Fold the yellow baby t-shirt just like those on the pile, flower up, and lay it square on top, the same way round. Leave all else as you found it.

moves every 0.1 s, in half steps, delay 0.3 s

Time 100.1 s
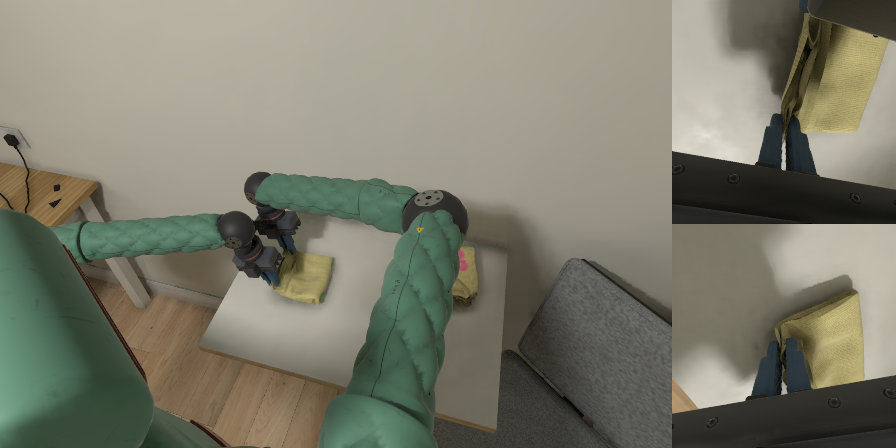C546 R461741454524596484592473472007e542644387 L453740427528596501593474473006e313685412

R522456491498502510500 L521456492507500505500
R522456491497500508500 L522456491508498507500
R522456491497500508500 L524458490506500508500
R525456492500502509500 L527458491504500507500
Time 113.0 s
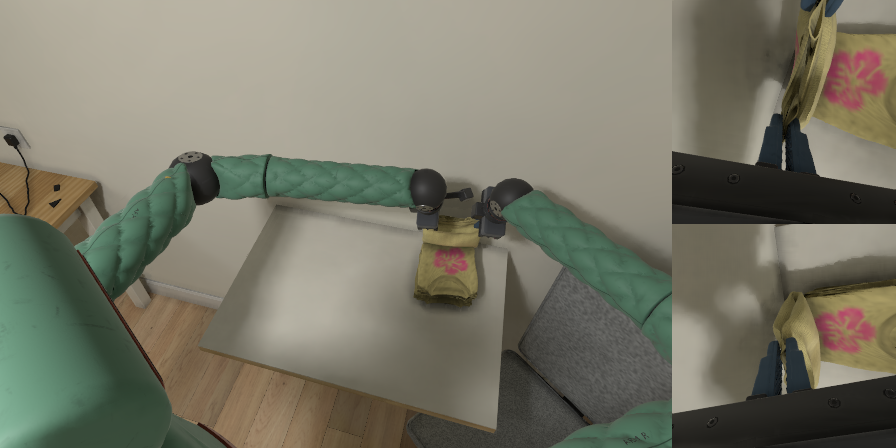C546 R582712446495586550483549415007e624640299 L555711451523585546485550415006e415658436

R491512478506502499500 L495508476506500499500
R493516477506502499500 L491514478506500499500
R496512478506500499500 L494512479506500499500
R494512479506500499500 L494512479506500499500
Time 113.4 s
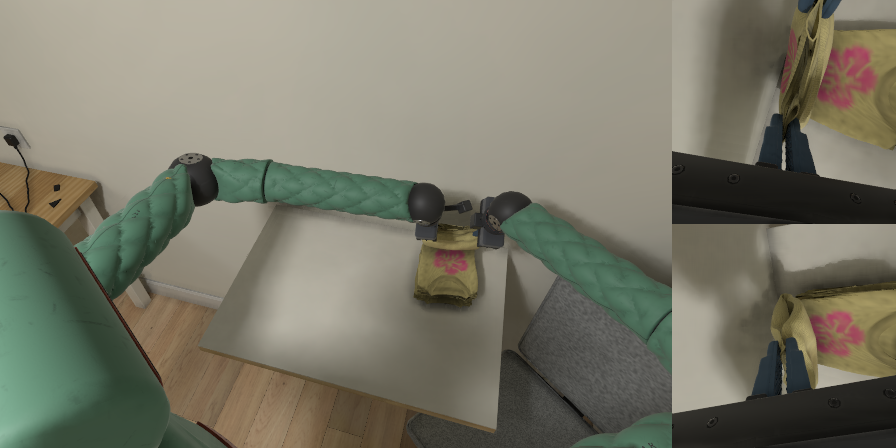C546 R581715442496584554483553417007e625641294 L554714447524583550485554417006e415659436

R492512479506500499500 L494512479505500497500
R495512480506500499500 L494514479505500497500
R495514480508500498500 L492516479506500499500
R494514479 L493514481506500499500
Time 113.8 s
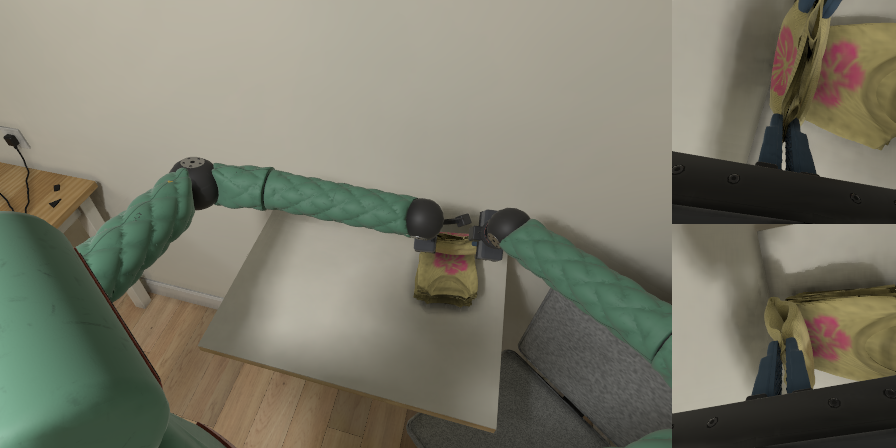C546 R580718437497582558483556419007e626643289 L553718442525581553486557419006e415661436

R491514478506500499500 L493514481506500499500
R491512482508500498500 L495514480506500499500
R493514481 L495514480506500499500
R494514483506500499500 L496514482508500498500
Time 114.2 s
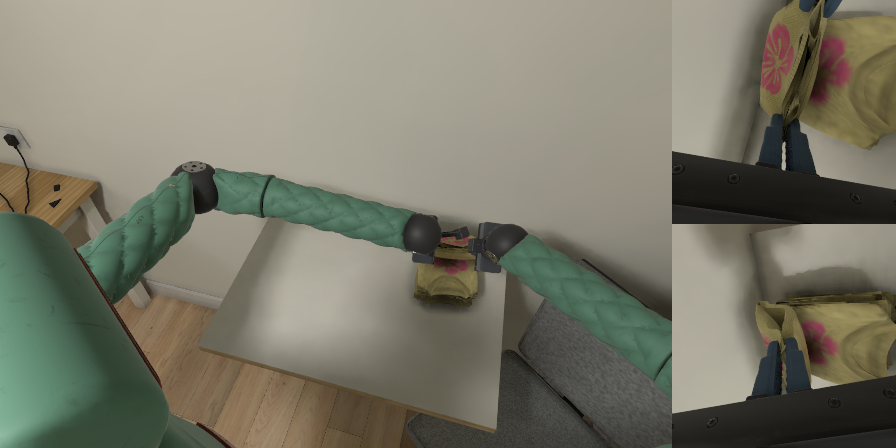C546 R580722433497579561484560422007e627646284 L552722438526579556486561422006e415664435

R495514485508500498500 L494516483508500498500
R495516485506502499500 L494514483506502499500
R496514482506502499500 L494514483504500500500e513508494
R494514483506500499500 L494514483506500499500
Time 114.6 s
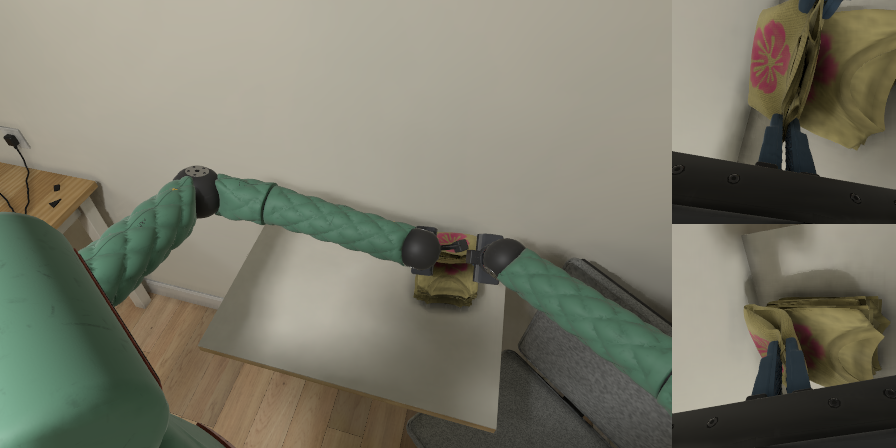C546 R579726429498576565485564425007e627649281 L552726435526575560487565425006e416667434

R494514483506500499500 L496512484506500499500
R496514487505500497500 L496514487506500499500
R496514487504500498500 L496514487
R494512487504500500500 L496512488504500498500
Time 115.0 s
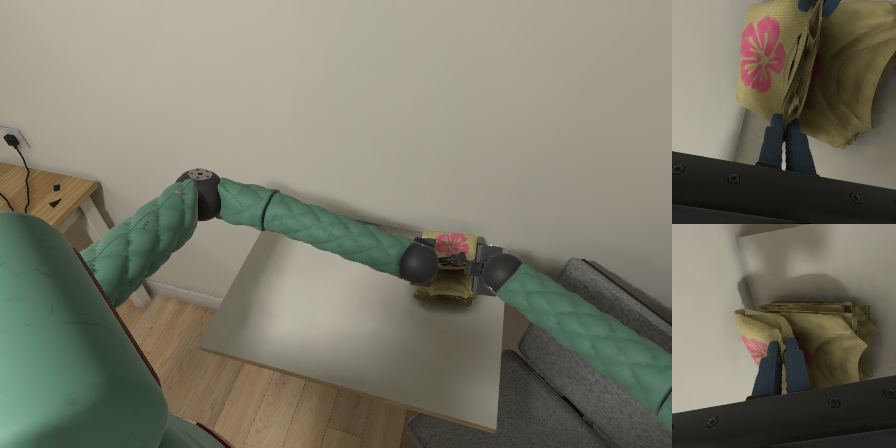C546 R578729426499573568485567427007e628652277 L551729431527573563487568428006e417668433

R495510489506500499500 L496508488504500498500
R496510488 L496508488506500499500
R497508490504500498500 L497508490
R496508491 L496508491504500498500
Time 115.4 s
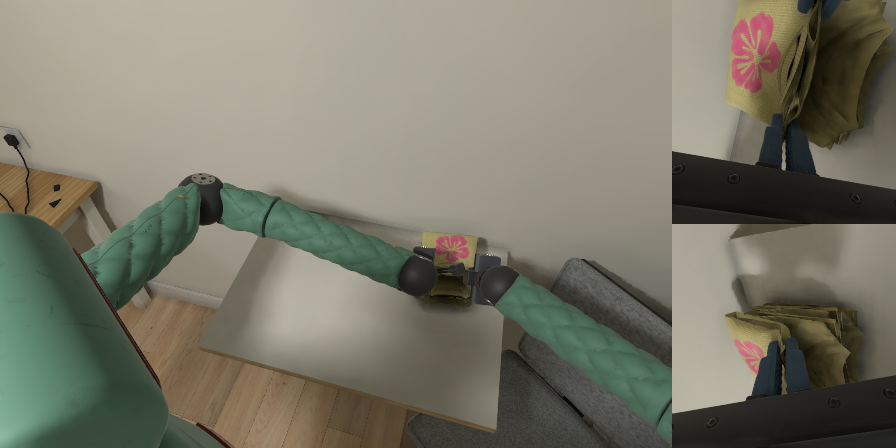C546 R578733423499571570485569430007e627654274 L551733429527571565488570429006e418670432

R496508491504500500500 L494508492
R496504493
Re499500512
hold
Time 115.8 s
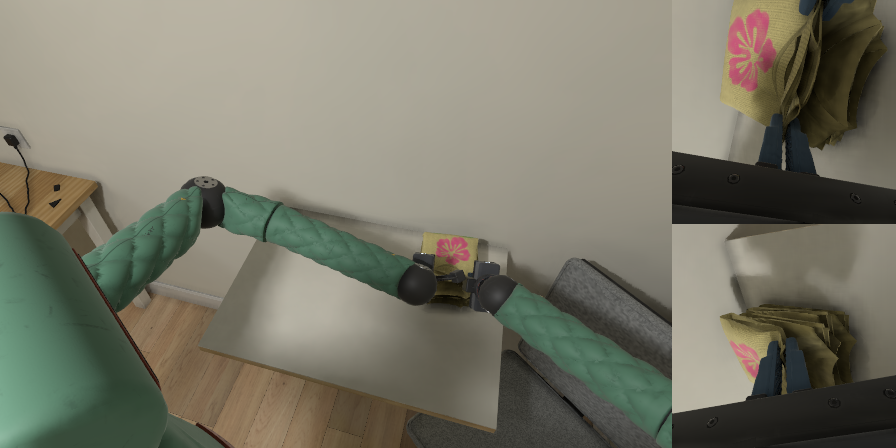C546 R577735422500569572486571431007e627656272 L550735427528568567489572432006e418672432

hold
hold
R496500497 L496500496
R496500496
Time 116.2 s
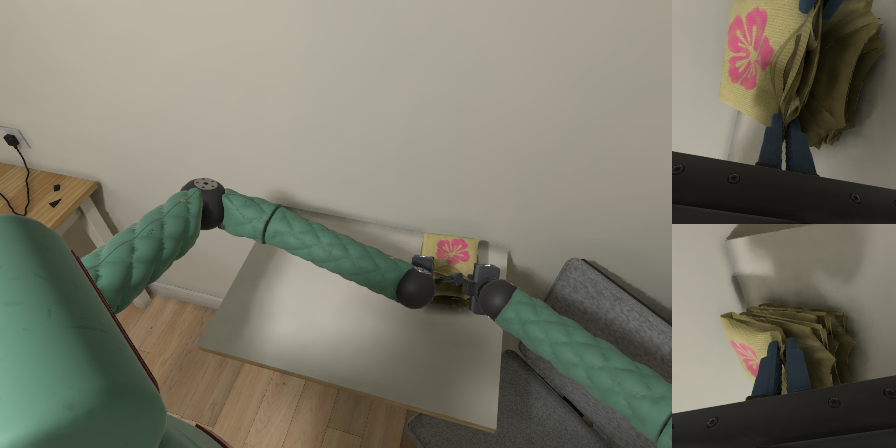C546 R577735421500568573486572433007e628655272 L550735427528568568489572432006e418672432

R494500492 L493498495
R494500492 L492498493
R494500492 L494498492
R495500494497500499507 L496498496501500502514
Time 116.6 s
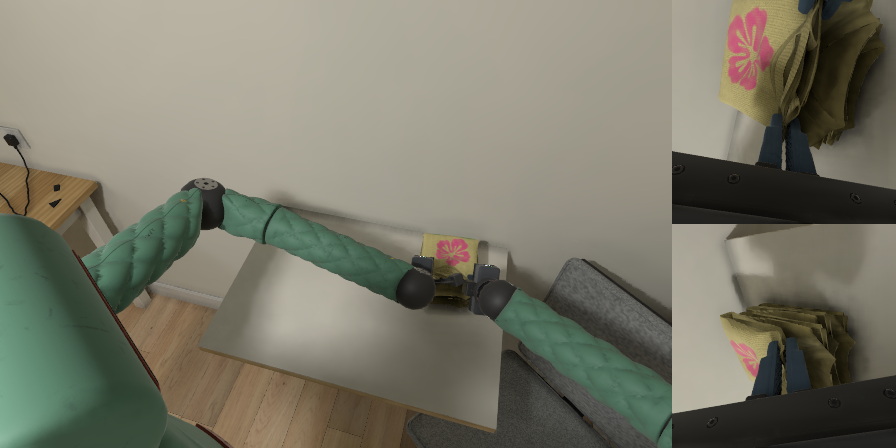C546 R577735421500568573486573433007e628656272 L550735426528568568489572432006e418672432

R496498497 L497496499501500502508
R498494501497500499512 L496494502500500500515
R498494505 L498492505
R499494507498500501507 L499492507500500500512
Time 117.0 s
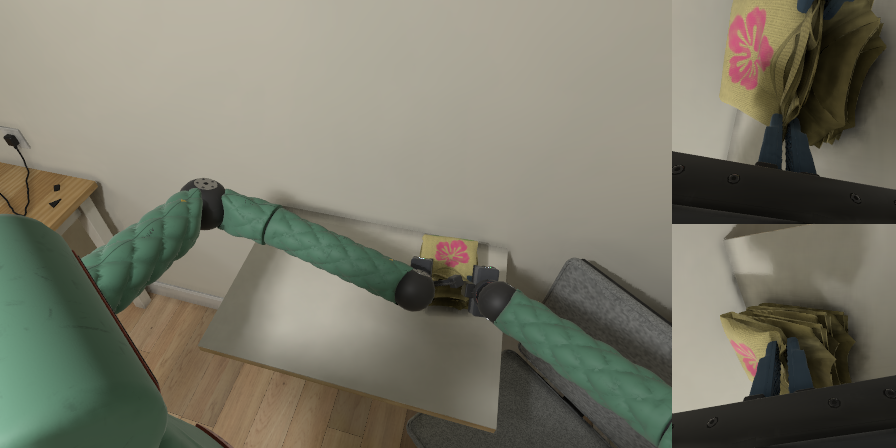C546 R576735420500568573486572432013e628655271 L549735425528568568488573432015e418672432

R498492505 L500490504
R498492505500500500507 L499492503500500500507e506494499
R496490506 L498490505
R498492505500500500507 L498490505500500500507
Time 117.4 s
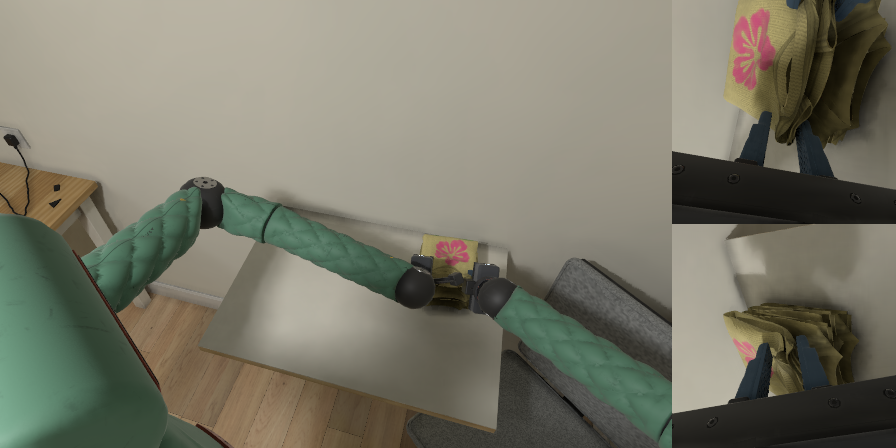C546 R577734421500569572486571431028e628655272 L550734426527568568488573432028e418672432

R498492505 L498490505
R497492504 L498492505
R498492501 L498494501
R498494496 L497496495
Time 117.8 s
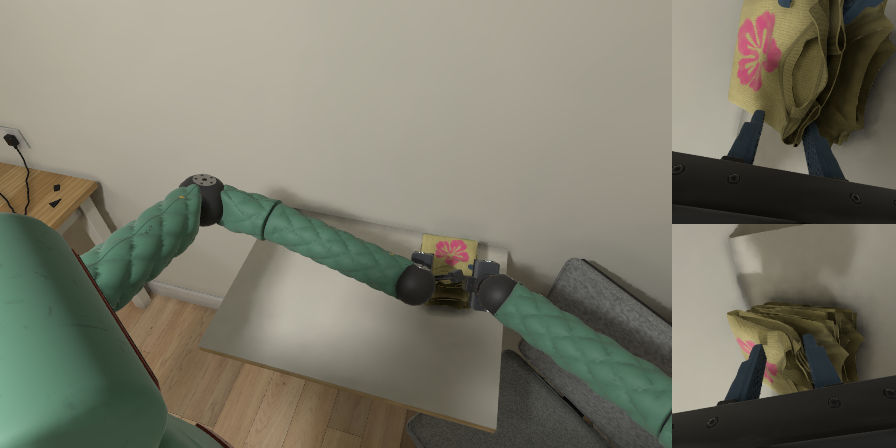C546 R577733422500569572486571431042e628654273 L550732428527568568488572432042e418670433

R496496493 L496496491
R496496491 L496496491
R496498488 L497496490
R495498485 L496498488
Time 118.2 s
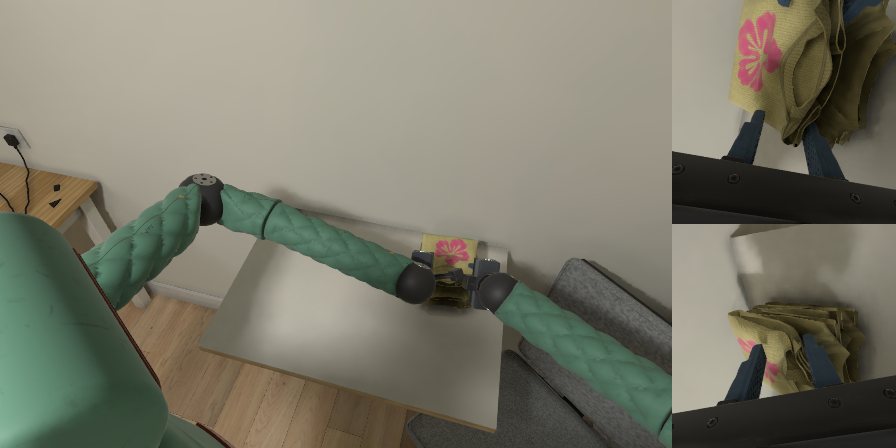C546 R577732422500569572486571431042e628654273 L550732427527568568488572432042e418670433

R495498485 L495498485
R495496485 L495498485
R495496485 L495498485
R495498485 L495498485
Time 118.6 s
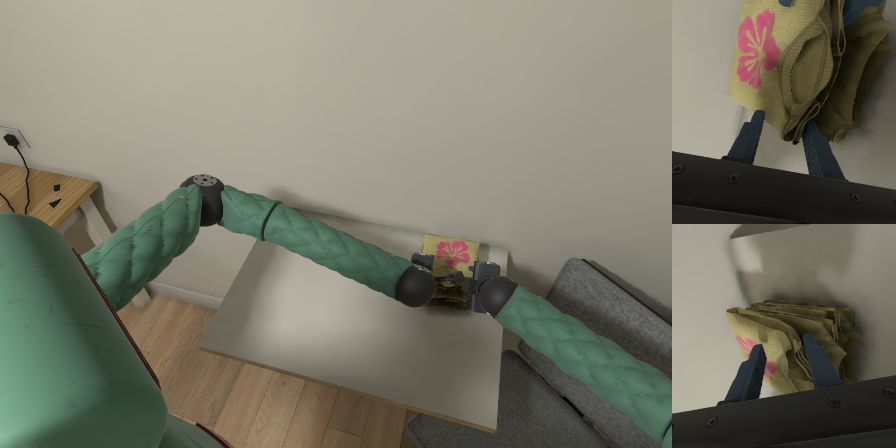C546 R576732419500569572486571431042e628654271 L549732425527568568488573432042e418670432

R496498484 L494498483
R496498484 L496498484
R494498483 L496498484
R492498484 L494498483
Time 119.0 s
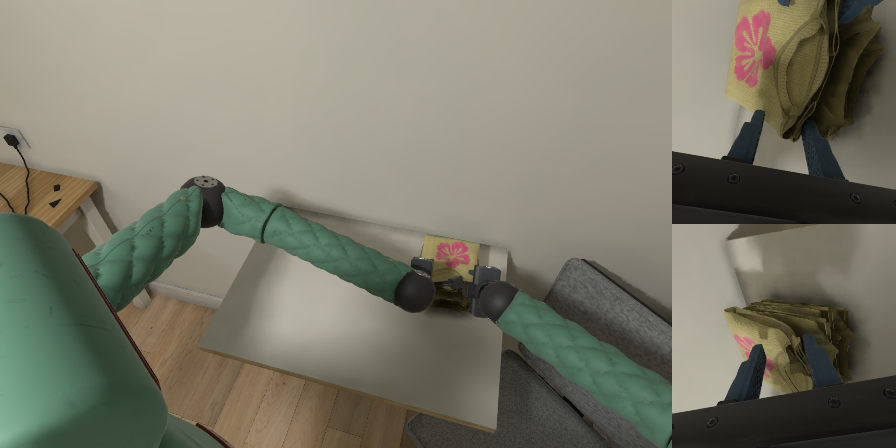C546 R576732416500569572486571431042e628653268 L549732422527568568488573432042e419671432

R495496485 L494498483e508500498
R495496485 L495498485
R494496483 L495496485
R494496483 L494496483
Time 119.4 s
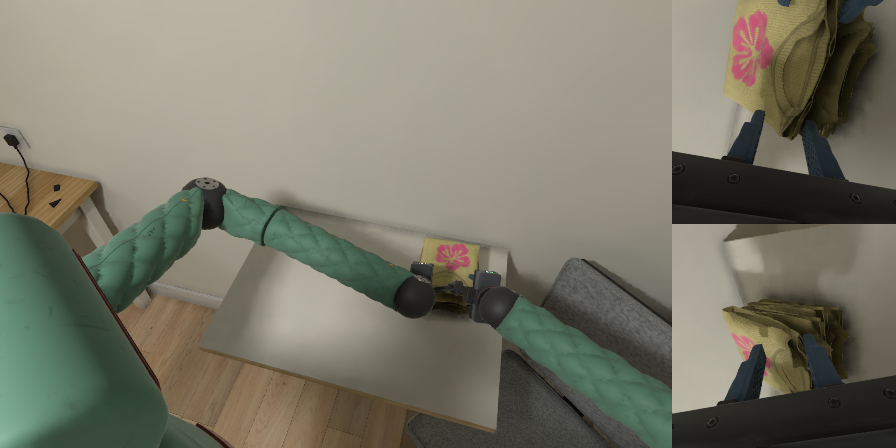C546 R575732413500569572486571431042e628653265 L548732419527568568488573432042e419671432

R495496485 L495496485
R494496487 L496496487
R495496489 L496498488
R496496491 L496498488
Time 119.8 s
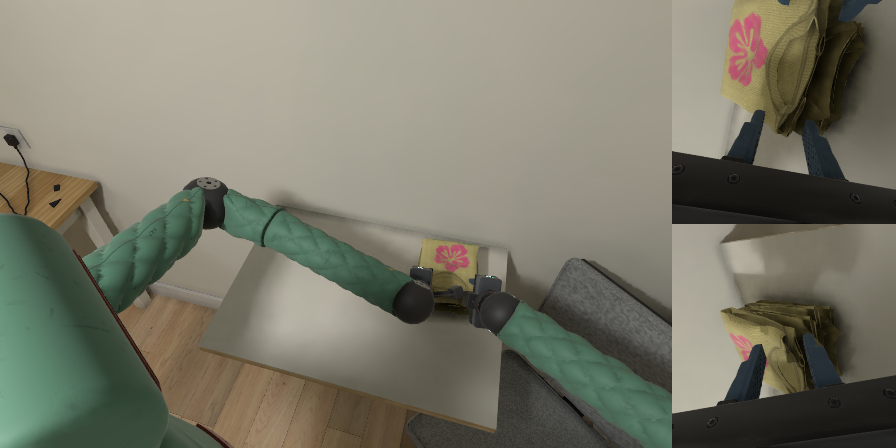C546 R575732410500569572486571431042e628653262 L547732415527568568488573432042e420672431

R496496493 L497496490
R496496493 L496496493
hold
hold
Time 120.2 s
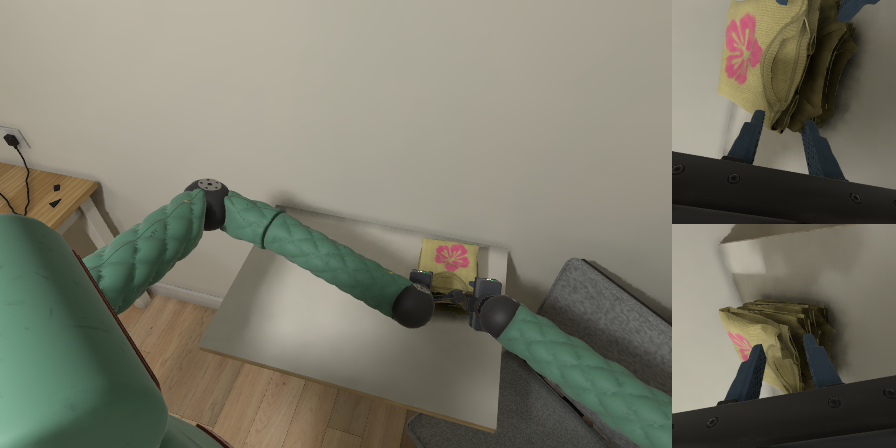C546 R574732408500569572486571431042e628653261 L547732413527568568488572432042e420672431

hold
R497496495498500501500 L497494495496500500500
R496492488494500501500 L496488491492500502500
R497486486492500502500 L494484487492500502500
R496482484492500502500 L493482486493500499500
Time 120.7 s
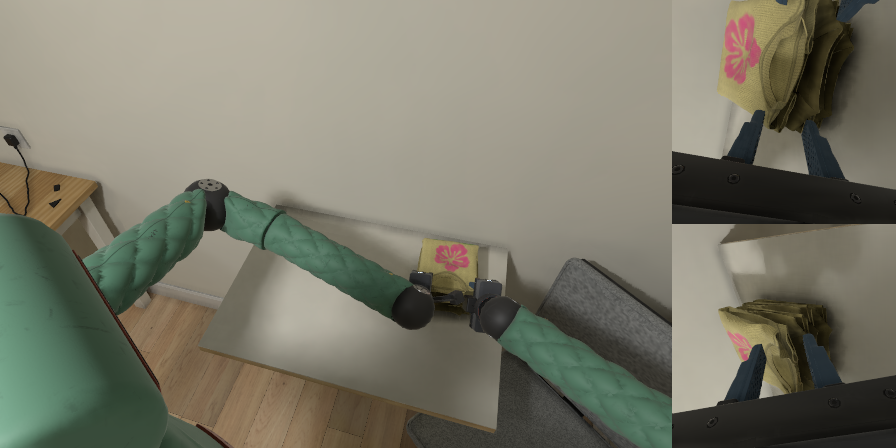C546 R574732407500569572486571431042e628653260 L547732413527568568488572432042e420673431

R497480481492500502500 L491482482491500500500
R497478481491500500509 L490478480492500502509
R496476479491500500500 L491476478492500502500
R497476475492500502518 L491474478492500502518
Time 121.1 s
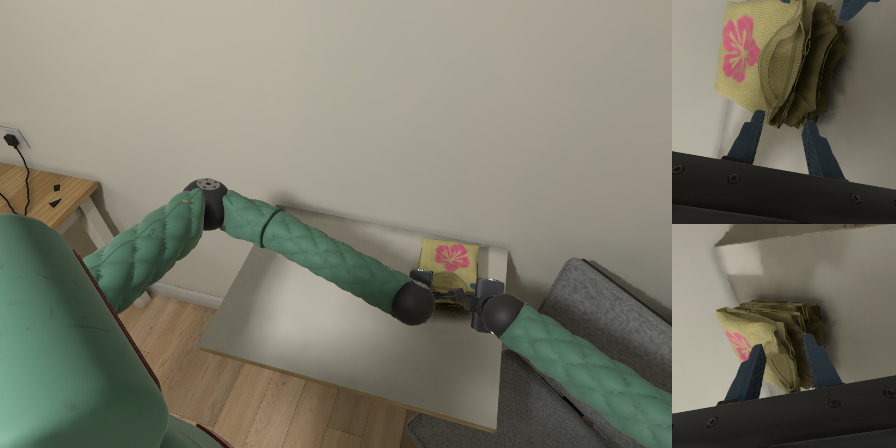C546 R574730404499573568485567427042e629650259 L546729410527573563487568428042e419672432

R497472472492500502500 L488472477492500502500e504494500
R496472473492500502509 L488470477492500502509e504490503
R496472473494500501500e500484491 L488472477492500502500
R498472474492500502509 L488472475492500502509
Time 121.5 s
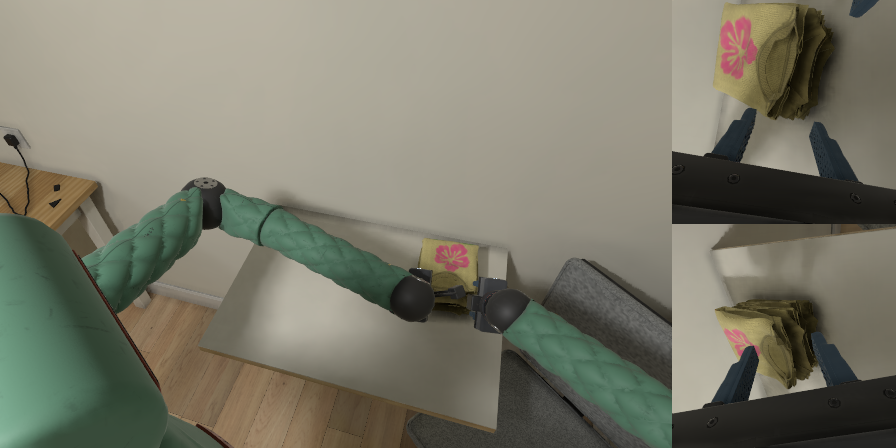C546 R574725400498577563484562423060e629646255 L545725406526577559486563424060e419671432

R498470474492500502500 L488472472492500502500
R497470472491500500509 L487474473492500502509
R499472471491500500500 L487472473492500502500
R497472472492500502509 L488470472492500502509
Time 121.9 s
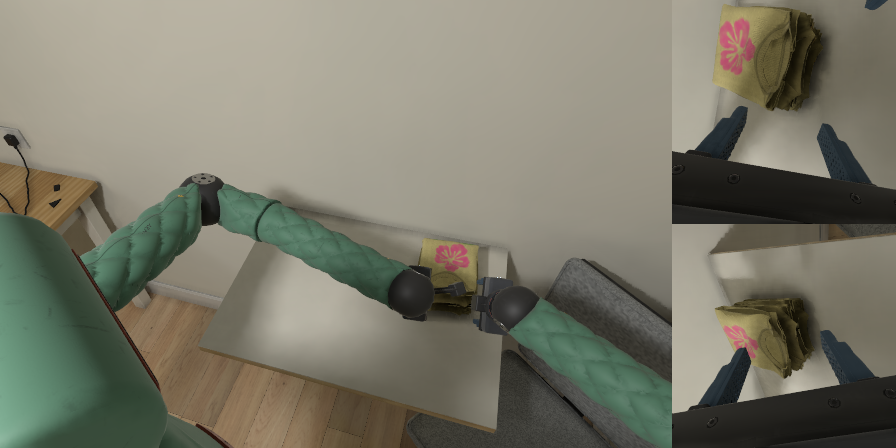C546 R574719394497581559483558420078e629642251 L543719400525581554485558420078e419669432

R497474475492498502500 L490474476492500502500
R498474474492500502509 L491474478491500500509
R497474477492500502500 L491476478492500502500
R496476478491500500505 L488478477492500502505
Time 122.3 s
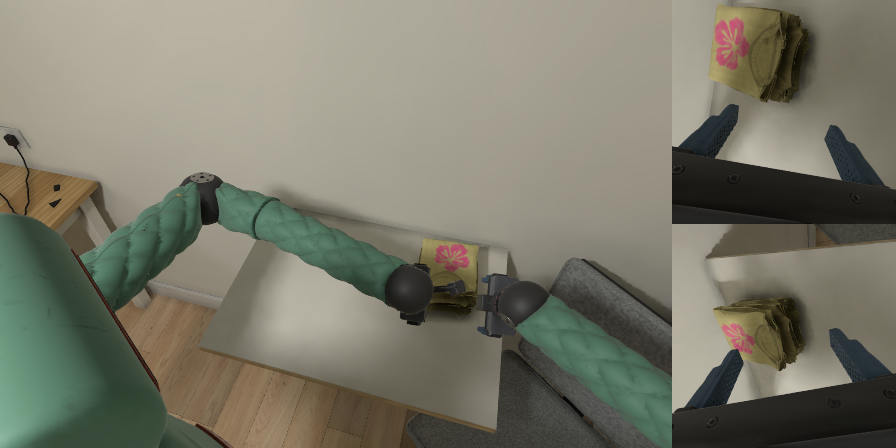C546 R574714388496584554483553417096e629640246 L541714395524584549485553417096e419669432

R497480481491500500500 L490478480492500502500
R496482482492500502500 L492482484492500502500
R496486487492500502500 L493486486492500502500
R496488488494500501500 L494488487494500501500
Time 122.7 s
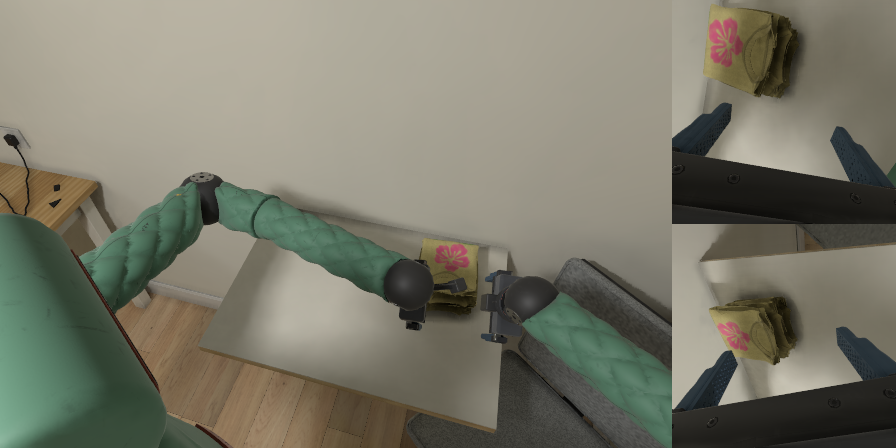C546 R574709383496587548483547414110e629638243 L539709390523587543484547413110e419669432

R496492493496500500500 L495492494496500500500
hold
hold
hold
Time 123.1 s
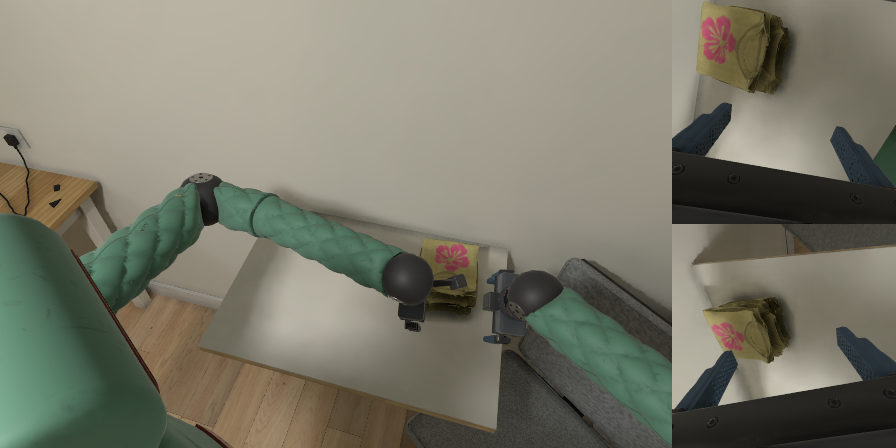C546 R574707380495590544482543411110e629638243 L538707387522589539484543411110e419669432

hold
hold
hold
hold
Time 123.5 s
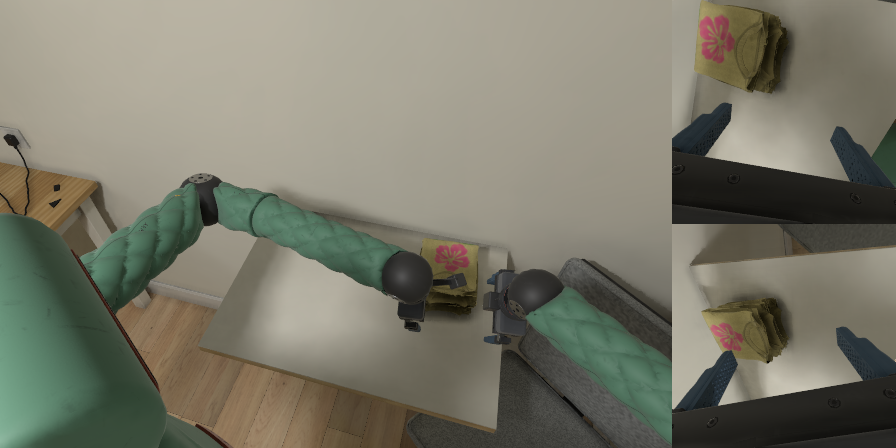C546 R574707380495590544482542411110e629638243 L538707387522590538484542411110e419670432

hold
hold
hold
hold
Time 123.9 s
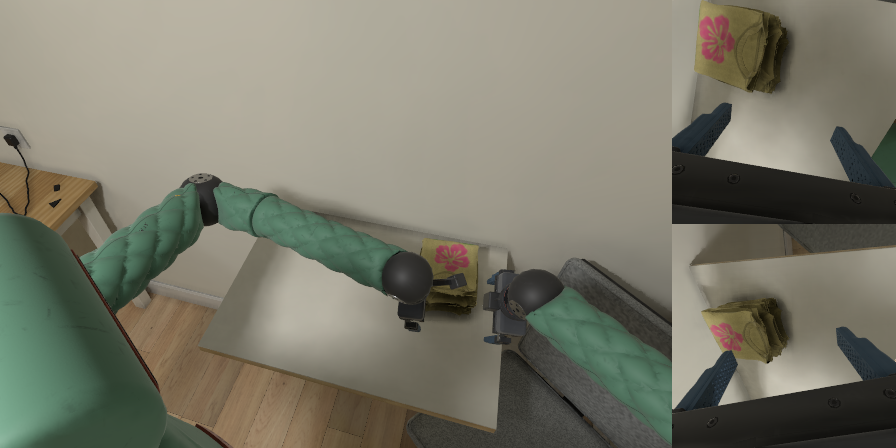C546 R574707380495590544482542411110e629638243 L538707387522590538484542411110e419670432

hold
hold
hold
hold
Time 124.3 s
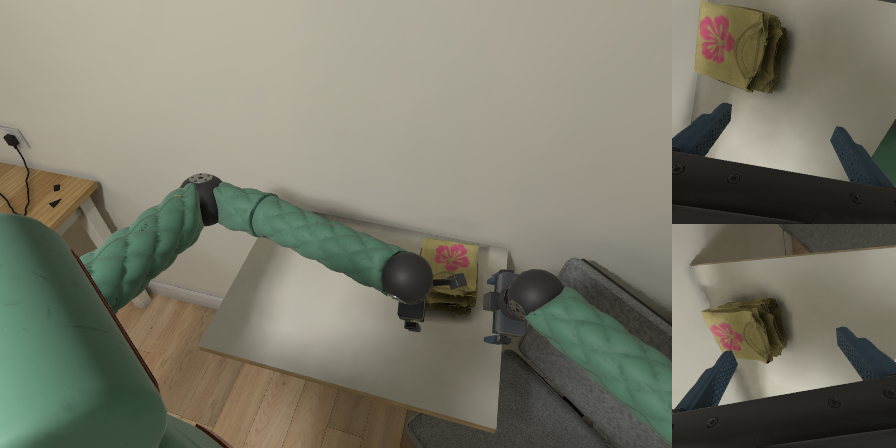C546 R574707380495590544482542411110e629638243 L538707387522590538484542411110e419670432

done
